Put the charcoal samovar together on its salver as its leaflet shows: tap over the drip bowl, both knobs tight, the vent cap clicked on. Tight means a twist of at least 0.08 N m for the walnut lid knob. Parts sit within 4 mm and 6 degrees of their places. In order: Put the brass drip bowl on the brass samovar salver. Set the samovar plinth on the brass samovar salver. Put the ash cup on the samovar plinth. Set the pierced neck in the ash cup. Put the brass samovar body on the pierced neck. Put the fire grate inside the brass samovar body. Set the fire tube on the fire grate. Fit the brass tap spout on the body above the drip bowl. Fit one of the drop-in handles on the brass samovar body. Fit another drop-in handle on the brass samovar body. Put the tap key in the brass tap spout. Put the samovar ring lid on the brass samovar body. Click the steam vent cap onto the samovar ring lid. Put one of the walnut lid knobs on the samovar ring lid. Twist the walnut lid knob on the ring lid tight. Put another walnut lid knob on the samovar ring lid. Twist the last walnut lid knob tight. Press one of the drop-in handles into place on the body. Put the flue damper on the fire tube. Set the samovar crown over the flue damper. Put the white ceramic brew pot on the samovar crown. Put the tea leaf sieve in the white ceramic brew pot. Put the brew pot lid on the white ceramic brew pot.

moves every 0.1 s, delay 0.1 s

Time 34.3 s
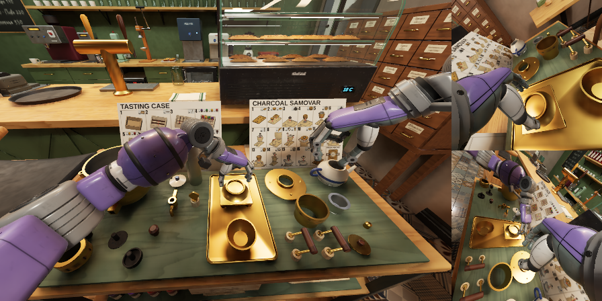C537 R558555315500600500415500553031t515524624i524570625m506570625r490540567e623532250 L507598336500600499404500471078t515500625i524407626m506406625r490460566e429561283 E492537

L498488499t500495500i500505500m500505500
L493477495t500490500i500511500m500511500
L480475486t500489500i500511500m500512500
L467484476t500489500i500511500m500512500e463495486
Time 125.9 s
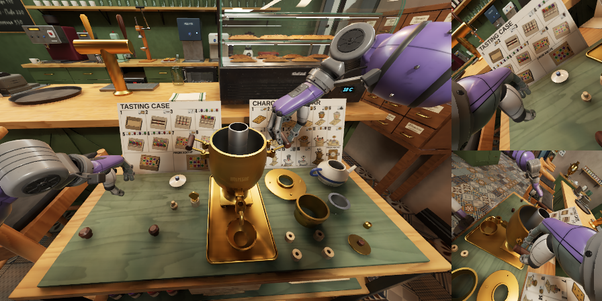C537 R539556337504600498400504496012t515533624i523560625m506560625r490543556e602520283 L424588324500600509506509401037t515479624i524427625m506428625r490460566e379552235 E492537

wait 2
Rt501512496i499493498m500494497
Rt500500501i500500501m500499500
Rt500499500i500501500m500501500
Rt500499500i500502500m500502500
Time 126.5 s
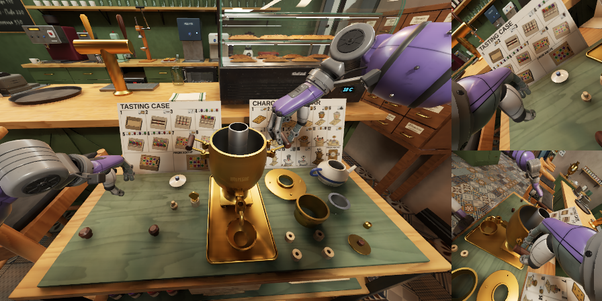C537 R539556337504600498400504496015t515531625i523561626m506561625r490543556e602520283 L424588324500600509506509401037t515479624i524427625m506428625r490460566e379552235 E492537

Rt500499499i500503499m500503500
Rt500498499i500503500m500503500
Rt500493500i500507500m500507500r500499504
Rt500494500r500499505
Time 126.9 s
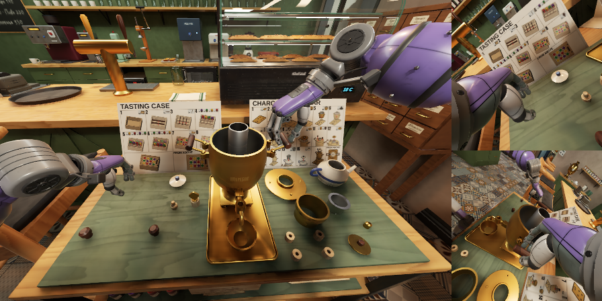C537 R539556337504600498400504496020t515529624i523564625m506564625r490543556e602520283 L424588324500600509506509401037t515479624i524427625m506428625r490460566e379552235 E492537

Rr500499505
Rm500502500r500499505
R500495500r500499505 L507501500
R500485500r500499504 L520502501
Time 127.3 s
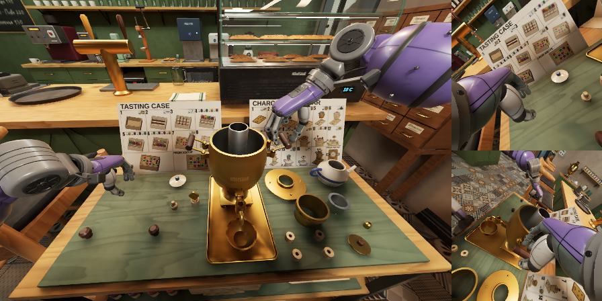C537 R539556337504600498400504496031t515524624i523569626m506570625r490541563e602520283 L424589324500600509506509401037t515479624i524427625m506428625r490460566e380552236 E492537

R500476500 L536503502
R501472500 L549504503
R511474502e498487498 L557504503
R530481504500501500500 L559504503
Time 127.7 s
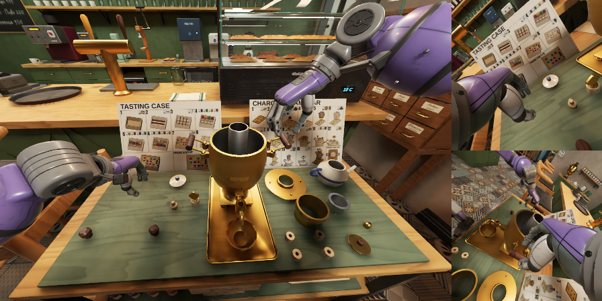C537 R540547337504600498400504496031t515524624i523569626m506570625r490540565e600516283 L440590325500600509506509401037t515479624i524427625m506428625r490460566e387560248 E492537

R542496509500507501500 L559504503e535516542
R542517517501515502500 L559505503e538513541
R532535522501518502500 L551504503
R522547521501517501500 L540504502
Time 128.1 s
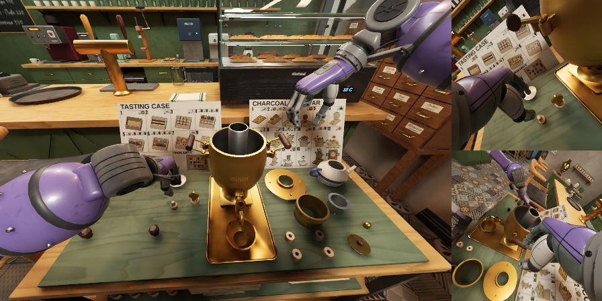C537 R555548342502600498401502510031t515523624i523569626m506570625r490540565e606520279 L464592326500600509506509401037t515479624i524427625m506428625r490460566e402566265 E492537

R512554515501514501500 L524502501
R506557510502511501500r500500501e509519493 L510501500
R502558506501508501500e506516495
R499558504501505500500 L500500500
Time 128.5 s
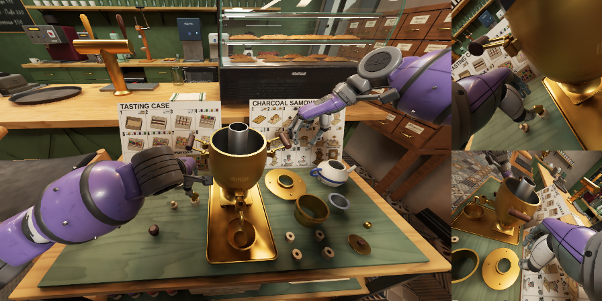C537 R560571348500600499404501528031t515523624i523569626m506570625r490540566e609528276 L473593326500600509506509401037t515479624i524427625m506428625r490460566e407567268 E492537

R496558502501503500500
R494557501501502500500 L500500500
R494550499
R494540499501501500500e497512504
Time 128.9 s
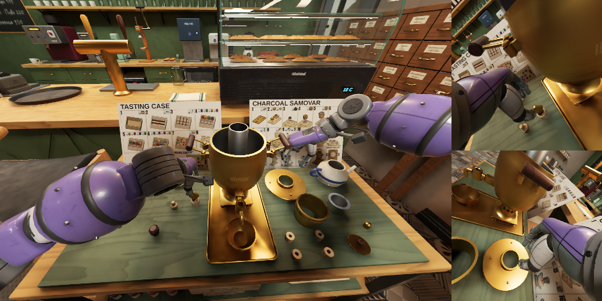C537 R558594349500600499405500533031t515523624i523569626m506570625r490540566e608536277 L473593326500600509506509401037t515479624i524427625m506428625r490460566e407567268 E492537

R497526499e498505502
R498511500
R500502500
hold
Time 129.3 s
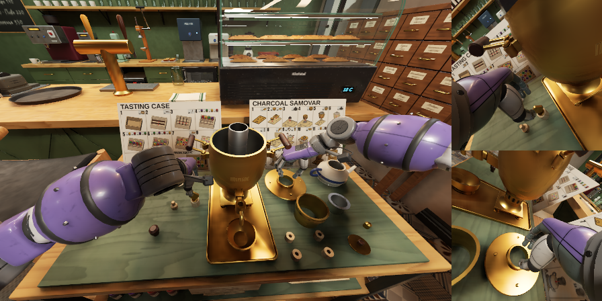C537 R557603349500600500406500533031t515523624i523569626m506570625r490540566e608537278 L473593326500600509506509401037t515479624i524427625m506428625r490460566e407567268 E492537

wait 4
Lt500501501i500499501
Lt500508502i499490502m499509495
Lt500519502i496479501m499525477
Lt500527499i493473498m499526462
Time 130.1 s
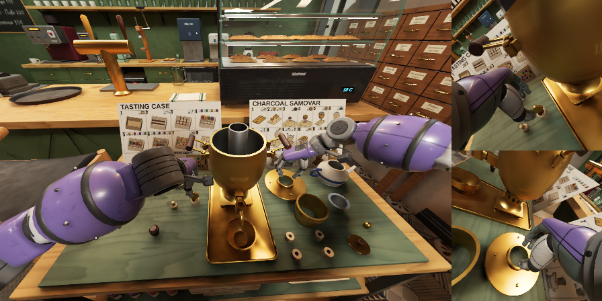C537 R557603349500600500406500533031t515523624i523569626m506570625r490540566e608537278 L473593326500600509506509401042t515484626i523421627m506433622r490460566e407567268 E492537

Lt500525497i496478497m498518461
Lm500506476
Li498496498m501500489
Li497499499m501500493
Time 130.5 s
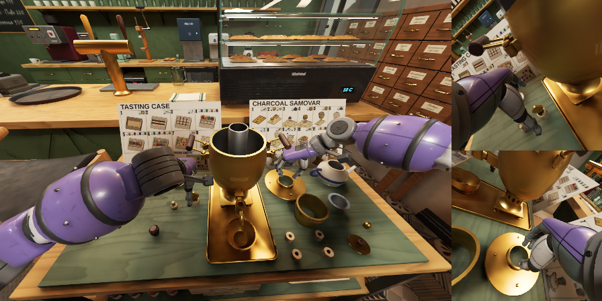C537 R557603349500600500406500533031t515523624i523569626m506570625r490540566e608537278 L473593326500600509506509401070t515511623i518396625m505457580r490460566e407567268 E492537

Li497498499
L500504500t500495501i498504500
L500511500t500489501i499509500
L499518500t500487501i500511500
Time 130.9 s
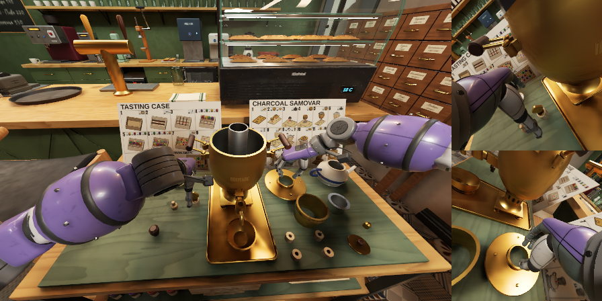C537 R557603349500600500406500533031t515523624i523569626m506570625r490540566e608537278 L473594326500600509506509401065t515509624i515401626m506457574r490460566e407568268 E492537

L499520500t500487500i500507499
L499519500t500488500i500508499
L500517500t500487500i500512500
L500513500t500487500i500513500
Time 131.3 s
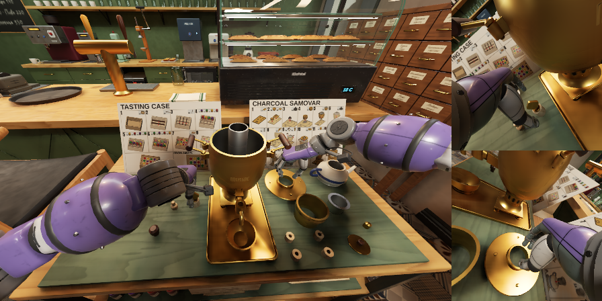C537 R557603349500600500406500533031t515523624i523569626m506570625r490540566e608537278 L472602326500600509506509401043t515493624i515413625m506457574r490460566e407572265 E492537

L501506500500501500500t500489500i500512500
Lt500491500i500512500
Lt500492500i500510500
L500500500t500492500i500505500
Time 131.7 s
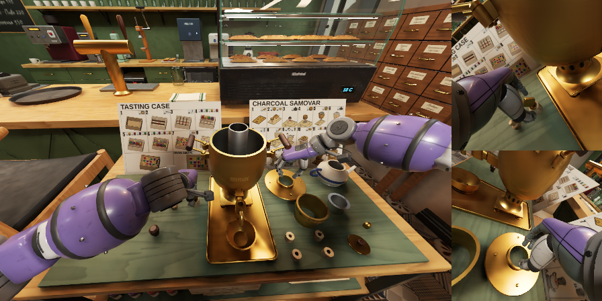C537 R557603349500600500406500533031t515523624i523569626m506570625r490540566e608537278 L473604326500600509505509401022t515480624i515429625m506457574r490460566e407573264 E492537

Lt500497500i500504500
Lt500497500i500502500
Lt501496499i501507499r500500499
Lt500498500i500501500r500501500
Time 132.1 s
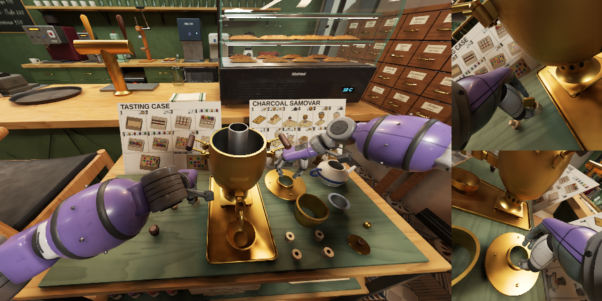C537 R557603349500600500406500533031t515523624i523569626m506570625r490540566e608537278 L473604326500600509505509401014t515474624i515433625m506457574r490460566e407573264 E492537

Lt500496500i500504500
Li500503500r500500501
Lt500496500i500505500
Lt500496500i500505500
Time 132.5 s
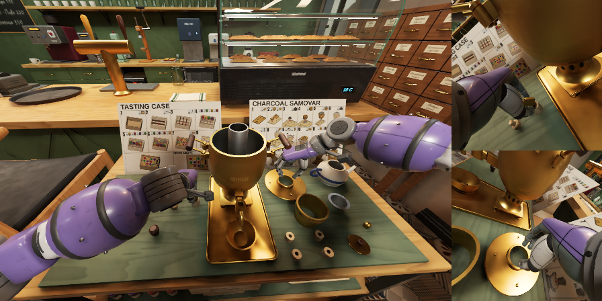C537 R557603349500600500406500533031t515523624i523569626m506570625r490540566e608537278 L473604326500600509505509401007t515470624i516438625m506457574r490460566e407573264 E492537

Lt500496500i500504500
Lt500496500i500505500
Lt500496500i501505500
Lt500496500i501505500
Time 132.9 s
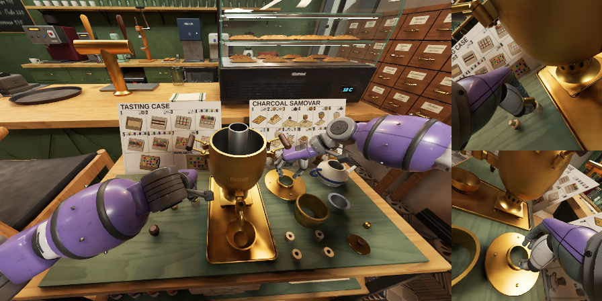C537 R557603349500600500406500533031t515523624i523569626m506570625r490540566e608537278 L473604326500600509505509401000t515465624i516443626m506457574r490460567e407573264 E492537

Lt500496500i501506500
Lt500498499i500503499
Lt500494498i501507497m500500499r500500498
Lt501490496i502511495m500500497r500500497
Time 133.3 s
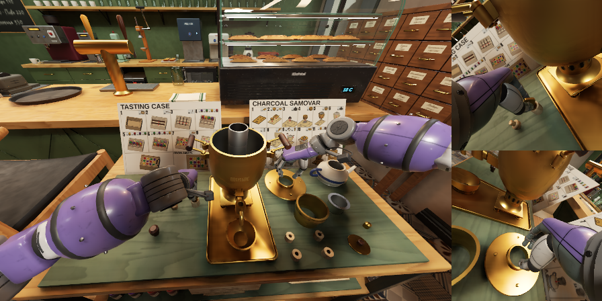C537 R557603349500600500406500533031t515523624i523569626m506570625r490540566e608537278 L473604326500600509505509401000t515464625i516446626m506457574r490460567e407573264 E492537

Lt501488496i502511496r500500497
Lm500500497r500500497
Lm501500497r500500497
Lm501500497r500500497
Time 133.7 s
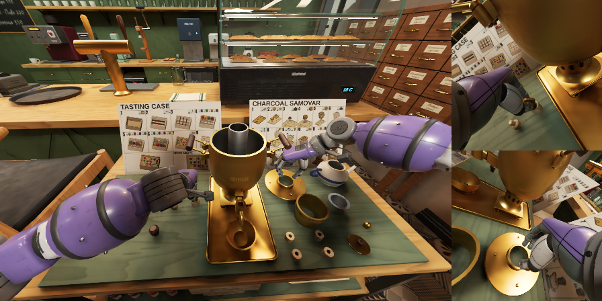C537 R557603349500600500406500533031t515523624i523569626m506570625r490540566e608537278 L473604326500600509505509401000t515463624i517447625m506457570r490460563e407573264 E492537

Lm500500497r500500497
hold
L500499500m500500497r500499497
L500497500
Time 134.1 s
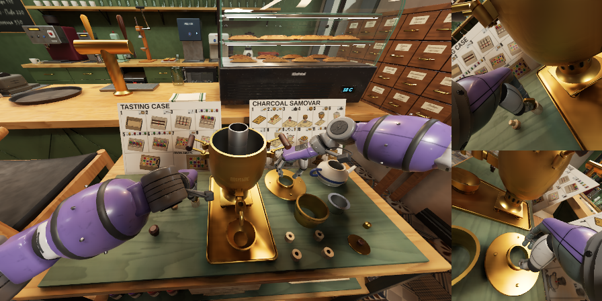C537 R557603349500600500406500533031t515523624i523569626m506570625r490540566e608537278 L473604326500600509505509401000t515463624i517447625m506457567r490459559e407573264 E492537

L500492500t502489497m500500497r500499498
L500486500
L500479500m500499498r500499499e499489508
L500474500e500486510
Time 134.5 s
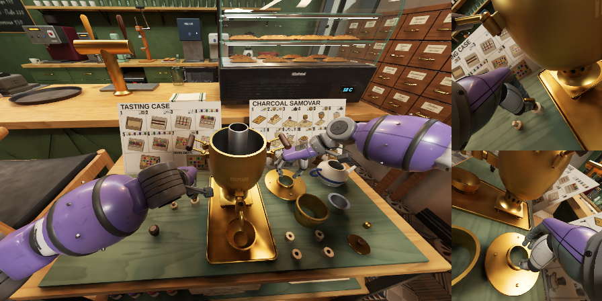C537 R557603349500600500406500533031t515523624i523569626m506570625r490540566e608537278 L473599326500600509505509401000t515462624i517446626m506456564r490458557e407570266 E492537

L493475498
L483478495
L474479487
L472477477
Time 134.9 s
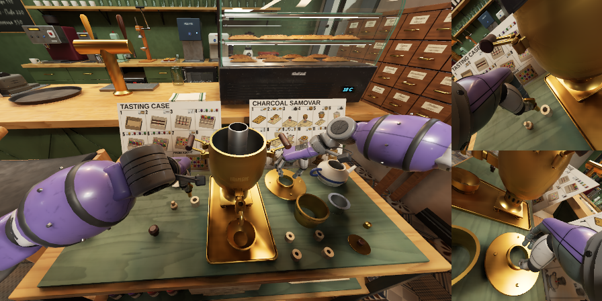C537 R557603349500600500406500533031t515523624i523569626m506570625r490540566e608537278 L467589324500600509505509401000t515462624i517446626m507456563r490458556e402565265 E492537

L488474471
L514472470500500501500
L537474474501500501500e525486533
L547475477e534472543
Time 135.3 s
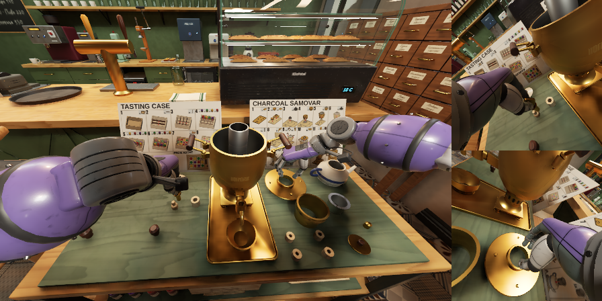C537 R557603349500600500406500533031t515523624i523569626m506570625r490540566e608537278 L470578312500599510505510401000t515462624i517446626m507456563r490458556e402561268 E492537

L549475479e538460544
L548476479500500500500e543455540
L547477480e546453534
L548477480500500500500e549449529
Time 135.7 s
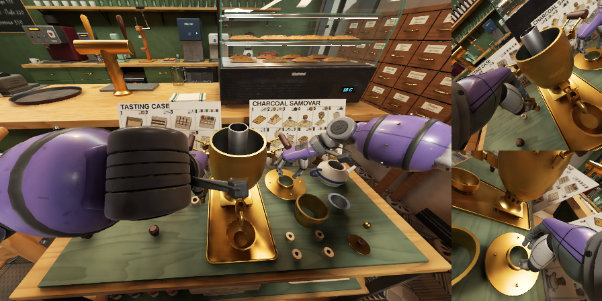C537 R557603349500600500406500533031t515523624i523569626m506570625r490540566e608537278 L490569304499599511505511401000t515462624i517446626m507456563r490458556e419543284 E492537

L547480484501500500500e551448520
L545488490e548455512
L535498500500500500500e533467506
L517510510e511482501
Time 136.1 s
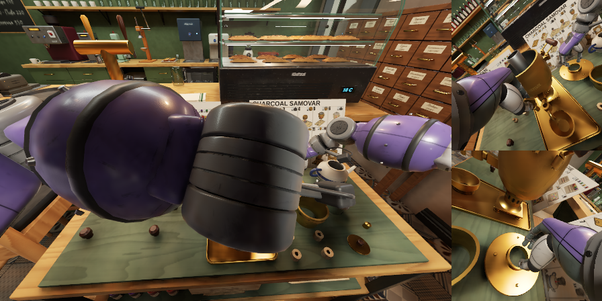C537 R557604349500600500406500533031t515523624i523569626m506570625r490540566e608537278 L507564300498599512505512401000t515462624i517446626m507456563r490458556e437525291 E492537

R499500500 L504512513e498490498
L499507508
hold
L500501500
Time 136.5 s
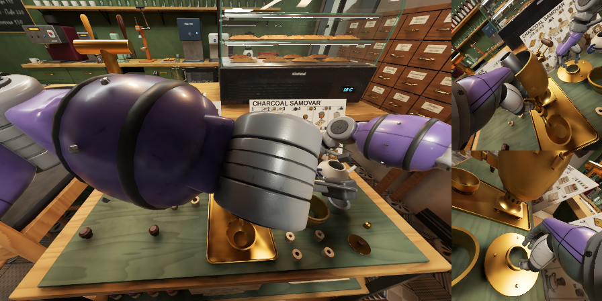C537 R557603349500600500406500533031t515523624i523569626m506570625r490540566e608537278 L508567303499599512505512401000t515462624i517446626m507456563r490458556e437523290 E492537

hold
Lt503489496m500499500r500499499
hold
hold
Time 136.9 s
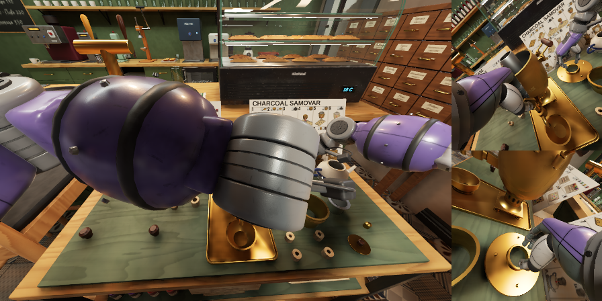C537 R557603349500600500406500533031t515523624i523569626m506570625r490540566e608537278 L508567303499599512505512401000t516462624i517446626m507455563r490457556e437523290 E492537

Rt500494500i500506500m500506500 L500504501500499501500e502496500
Rt500489500i500512500m500512500 L500509501e503495500
Rt500484500i500516500m500516500 L500510501501499501500e502495500
Rt500482500i500518500m500517500 L499508501e502494499
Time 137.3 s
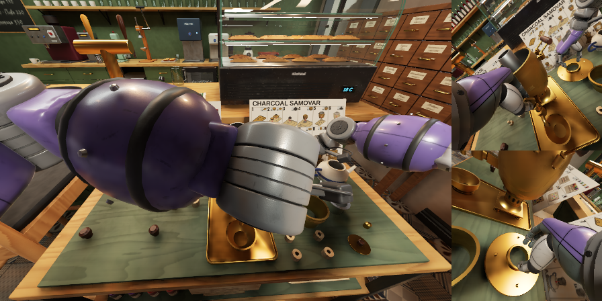C537 R557603349500600500406500533052t514514624i523580626m506581625r490540566e608537278 L508570303498599513506513401000t516462624i517446626m507455563r490457555e438521290 E492537

Rt501486500i500514500m500513500 L499507501e501495499
L500508500e501494499
L500508500e501493499
L500508500e502494499
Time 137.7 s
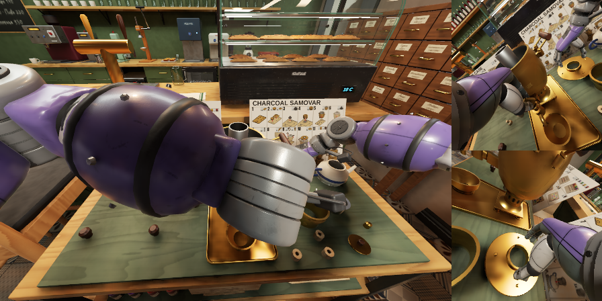C537 R557603349500600500406500533079t515500624i523594626m506594625r490540566e608537278 L508573304497599513506513401000t516462624i517446626m507455563r490457555e438519290 E492537

L500507500
L500507500
L500504500
L500502500
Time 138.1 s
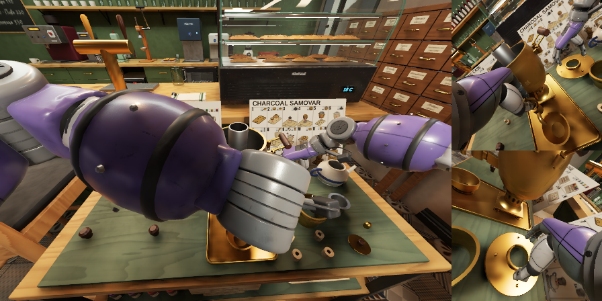C537 R557603349500600500406500533080t515499624i523594626m506594625r490540566e608537278 L508576304497599513506513401000t516462624i517446626m507455563r490457555e438519290 E492537

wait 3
Lt501495498i501505498
L500500500t500499500i500501500
Lt500501500i500499500
Lt500501500i500498500
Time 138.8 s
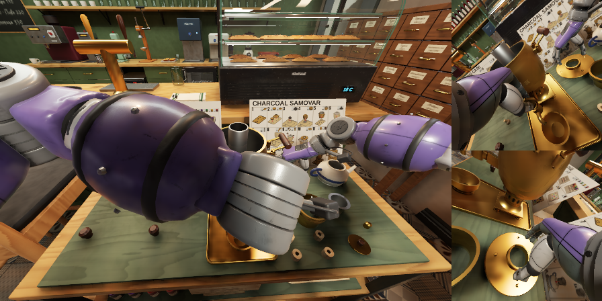C537 R557603349500600500406500533080t515499624i523594626m506594625r490540566e608537278 L508576304497599513506513401000t515464624i517445626m507455563r490457555e438519290 E492537

Lt501502500i500498500
Lt500503500i499497500
Lt500506500i499493500m500502503r500502504
Lt500504500m500501504r500503506
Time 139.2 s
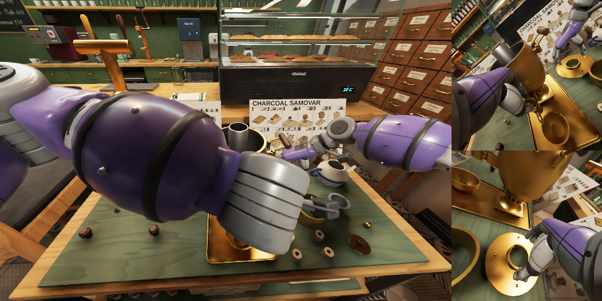C537 R557603349500600500406500533080t515499624i523594626m506594625r490540566e608537278 L508576304497599513506513401004t515467624i516442626m507455564r490457556e438519290 E492537

Lm500501507r500502508
hold
R500505500 L500494500t499500500m500500502r500500504
R500513501 L500484500m500500502
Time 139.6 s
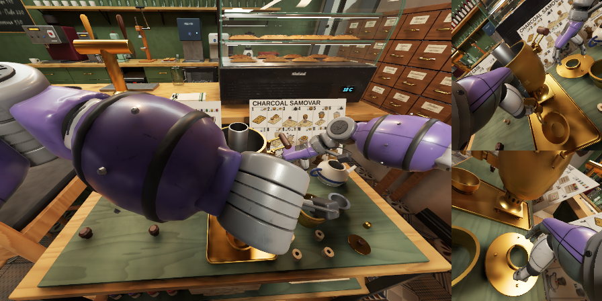C537 R557604349500600500406500533080t515499624i523594626m506594625r490540566e608537278 L508575304497599513506513401008t515470624i516437626m507456570r490459564e438519290 E492537

R500518501 L500476500m500500502r500500502
R500520500 L500473500e498478494
R500515500 L500479500m499500502e499479494
R500508500 L500489500m499500502e500487496
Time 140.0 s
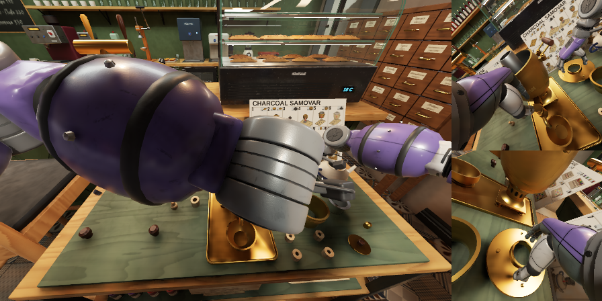C537 R557611349500600500406500533080t515499624i523594626m506594625r490540566e607540279 L508565304497599513506513401008t515469624i516437626m506456572r490459566e437511288 E492537

Lm500500502
Rm500501500
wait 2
Rt500507500i500496499m500494500
Rt500513500i500490499m500488500
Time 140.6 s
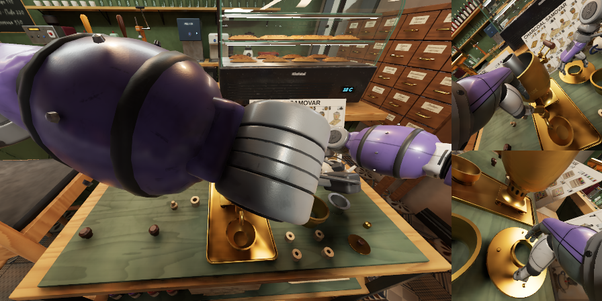C537 R557611349500600501406500533079t515500624i523594626m507593625r490540566e607540279 L508565304497599513506513401008t515469624i516437626m507456574r490459566e437511288 E492537

Rt500513500i500489500m500488500
Rt500511500i500487500m500488500
Rt500507500i500498500m500499500r500500499
Rt501520498i499492500m500495499r500500497
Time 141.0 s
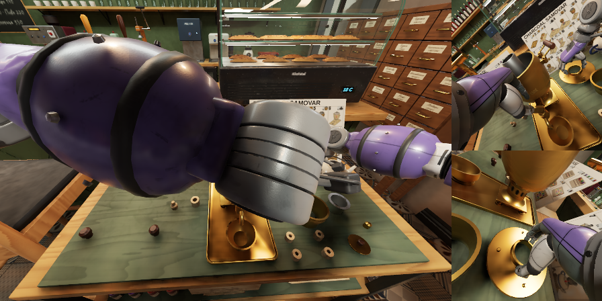C537 R557611349500600501406499533059t515509624i524583625m507583625r490540566e607540279 L508565304497599513506513401008t515469624i516437626m507456574r490459566e437511288 E492537

Rt502534494i499486499m499489498
Rt502536492i499484498m499486497r500500497
Rt503538491i499480497m500482496r500500497 L498494501499501500500
Ri499479497m500482496 L496483501499502500500
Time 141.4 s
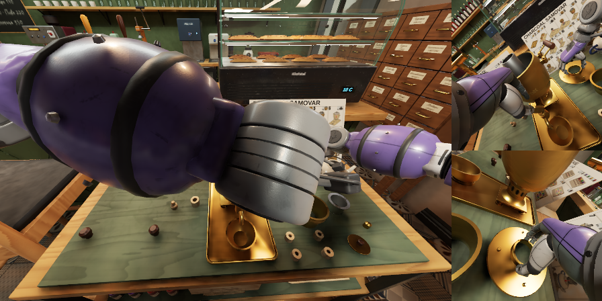C537 R557611349500600500406500533057t515512624i524583625m506583625r490541563e607540279 L508565304497599513506513401008t515469624i516437626m507456574r490459566e437511287 E492537

Rr500500497 L484478500499506500500
Ri498480497r500500497 L467483499498512500500
R500501500 L453495499497517500500
R500499500t502537491m500483496r500501497 L447507499497519500500e423519465
